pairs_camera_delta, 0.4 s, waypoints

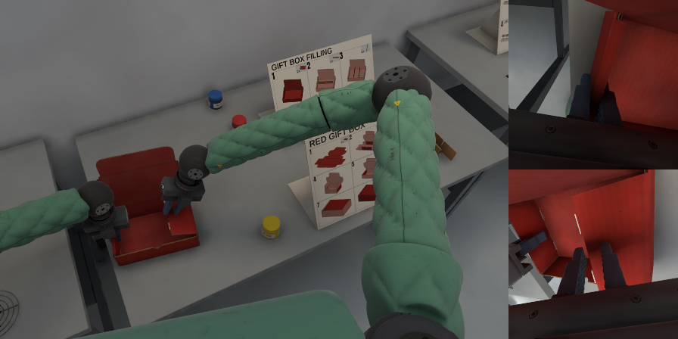R -235 115 1122, -43 64 63, 85 6 52, 20. L -402 197 1140, -4 61 80, 96 -21 21, 9. Base. Camera 1076, 4 -61 -80

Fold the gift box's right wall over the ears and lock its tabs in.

R: position x=-6 y=+14 z=+15 rotation rx=+2.6 ry=+6.4 rz=-4.7 grip=+1 | L: position x=+0 y=+2 z=+2 rotation rx=-0.1 ry=-0.2 rz=+0.1 grip=-3 | base forward=+0 left=+0 turn_left=+0.0
